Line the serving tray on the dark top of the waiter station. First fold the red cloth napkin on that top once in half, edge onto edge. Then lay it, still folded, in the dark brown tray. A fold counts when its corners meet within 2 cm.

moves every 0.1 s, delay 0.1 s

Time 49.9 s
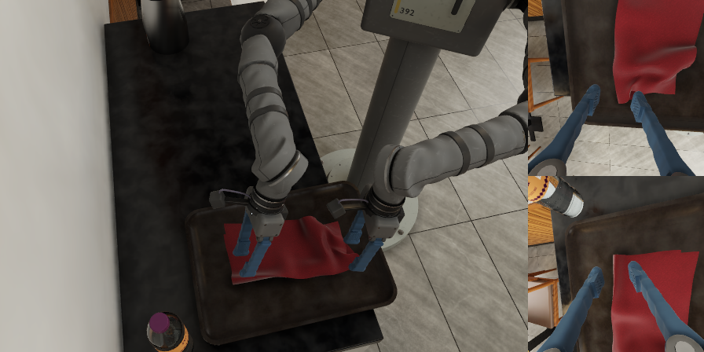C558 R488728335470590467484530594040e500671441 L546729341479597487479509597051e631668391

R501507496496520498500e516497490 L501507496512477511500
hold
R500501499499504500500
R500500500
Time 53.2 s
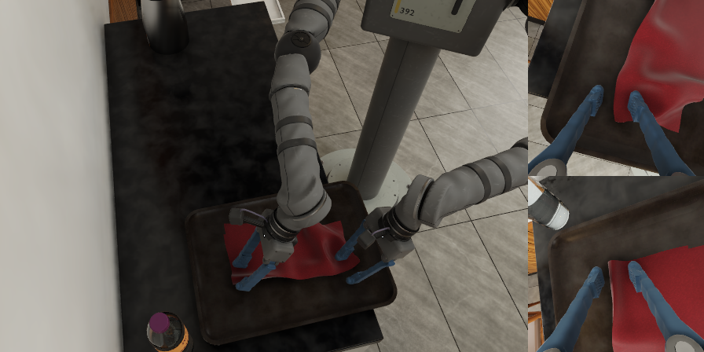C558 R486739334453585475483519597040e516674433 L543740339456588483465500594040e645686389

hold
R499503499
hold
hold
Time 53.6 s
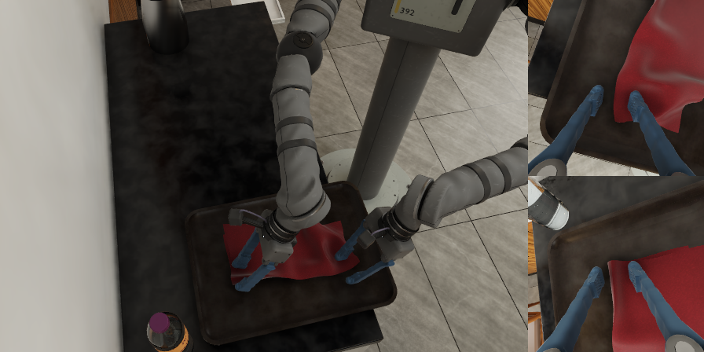C558 R485739334453585475483519597040e517674433 L543740339456588483465500594040e645686389

R500503499500500500495 L500503502
R500503499500500500490 L500503505
L501503507
R500504499500500499485 L501503508500500500494
R500504498499500499500 L501503508
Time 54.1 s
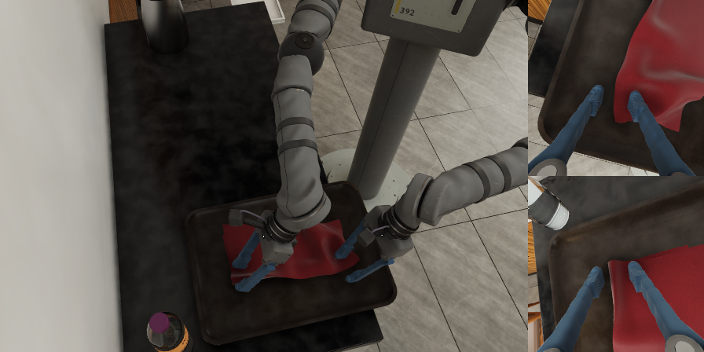C558 R485739334453585476483519597038e518674433 L543740340456588483465500594040e646686389

R500503498499500500489 L501503508500500499487
R500502498499500500500 L500503506
R500502498499500500493 L500503505500500499485
R500502497498500499500 L499503504
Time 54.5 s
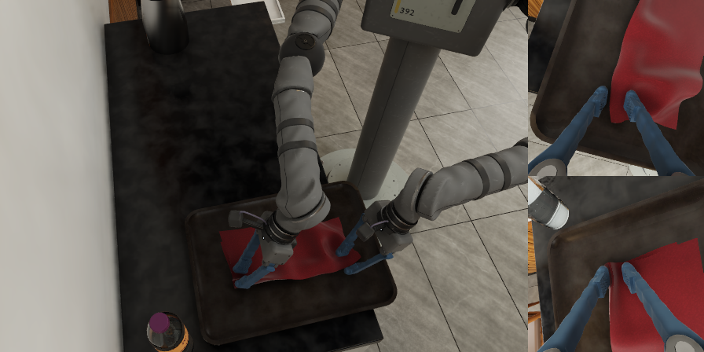C558 R485740333454585475483519597015e518674432 L543741343456588483464500593022e647687389

R500502497498500499497 L499502504499500500493
R500502498498500500500 L498503504
R500502498498500500497 L498502504500500500494
R500502498497500500500 L498503504
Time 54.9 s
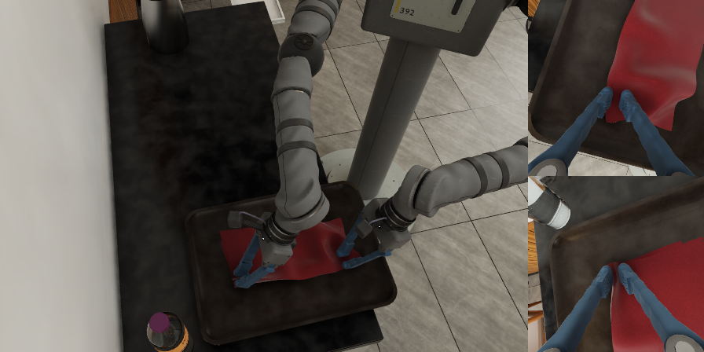C558 R486740332454585473483522596005e517675433 L542741344456588483465500594008e647687389

R500502498497500499495 L498502504500500500495
R500502498497500499500 L498502505
R500503498497500499500 L498502505
R500503498497500500500 L498503504
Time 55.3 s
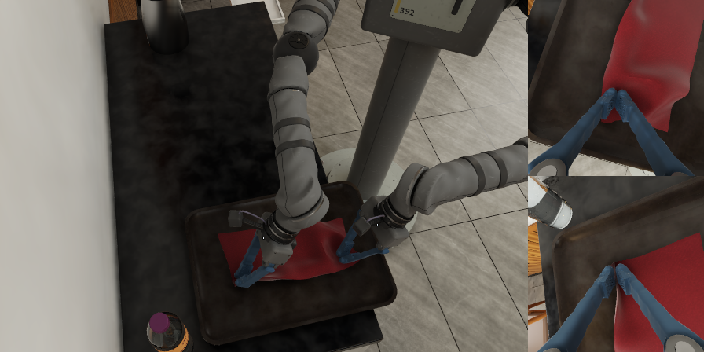C558 R486740332455584470484525595002e514675434 L542741346456588483465500594000e647687389

R500503498497500500500 L498503503
hold
R500504499
hold
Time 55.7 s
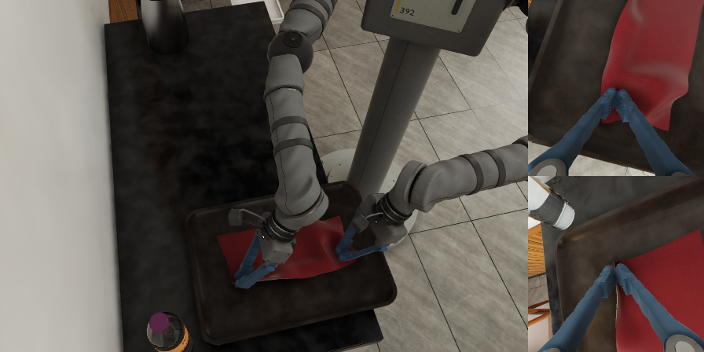C558 R486740331455583467484528595002e512675435 L541741347456588483465500594000e647687389

hold
L500497500
L500491500500500500525
L500483496
R500503500500500500500 L501479492500500500540
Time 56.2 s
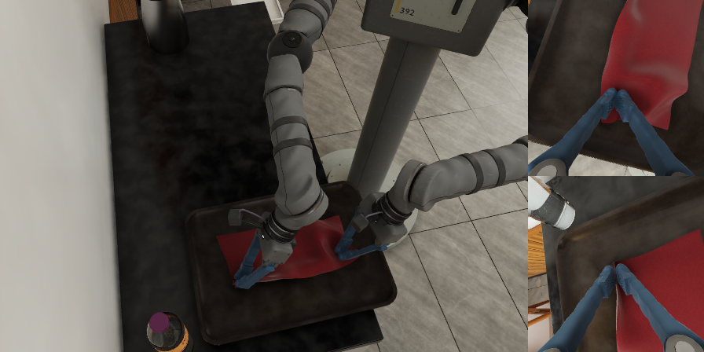C558 R486740331455583467484528594002e512675435 L541739347456588483465500594000e647686389

L502482490500500500540
L502487491500500500540
L501492493500500500530
L501497496
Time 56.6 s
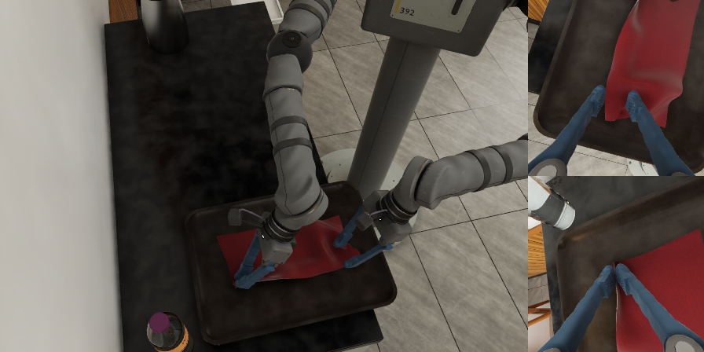C558 R486740331455583467484529594002e512675435 L542734344456588483465500594051e647683388

hold
hold
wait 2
L501501499506498504500
L501502498511497509500
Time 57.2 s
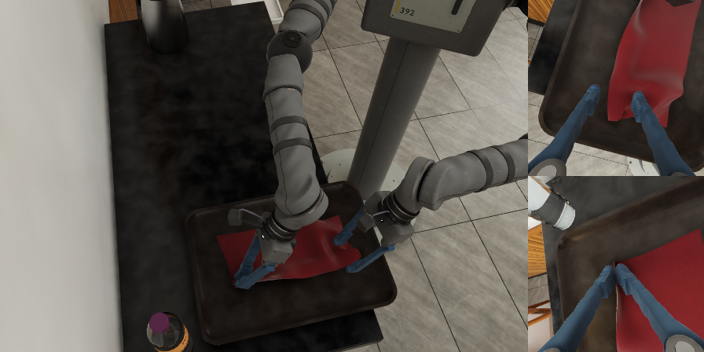C558 R486740331455583467484529594002e512675435 L542733344456588483465500594051e647683388

L502503497515495512500
L502504497516495513500
L502504498517495513500
L502504497517495514500
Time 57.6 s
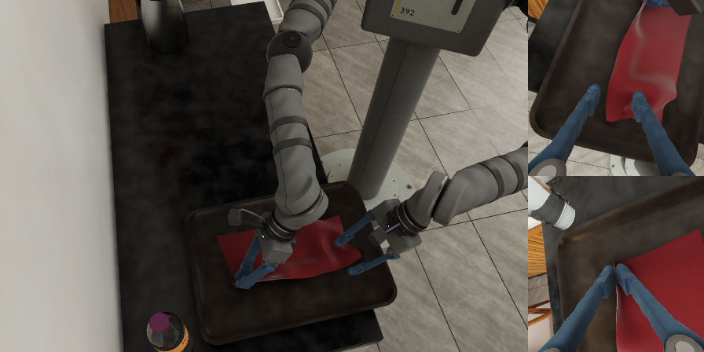C558 R486740331455583467484529594002e511675435 L543734343445583495461479590051e650688389

L502504497517495514500
L502503498516495513500
L501502499511497509500
hold
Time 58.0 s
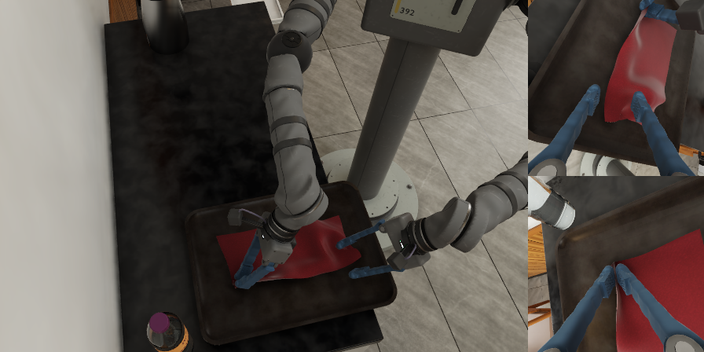C558 R486740331455583467484529594002e511675435 L543736342432573508461455580051e651694391

hold
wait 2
L500501500
L499502500
L498503500
